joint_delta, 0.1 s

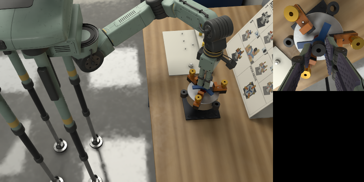R joints -30 107 70 95 -110 -108 146, 679 -171 165, 0 0 -100, -61 -79 0, 26. Torso joints 607. Base. Camera 409 -854 1009, 1 61 -79, 100 -6 -4

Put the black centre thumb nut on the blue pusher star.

R501500500498501499501515 B500500500
